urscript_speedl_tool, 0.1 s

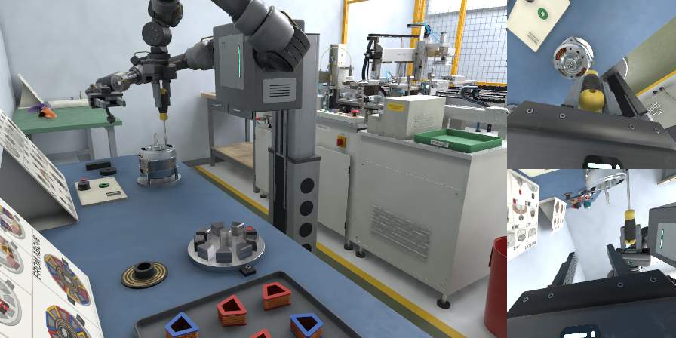R -477 150 1241, 57 6 -82, 82 0 57, 55. L -297 141 1190, 0 100 -1, 43 1 90, 32. Base. Camera 390, 0 30 96, 100 1 0

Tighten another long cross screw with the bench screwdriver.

speedl(in_tool([0.000, 0.000, 0.000, 0.00, 0.00, 0.00]), a=5) # right
rq_move(127) # right
speedl(in_tool([-0.010, -0.005, 0.000, 0.03, 0.10, 2.01]), a=5) # left
rq_move(255) # left
set_base([0.000, 0.000, 0.00])
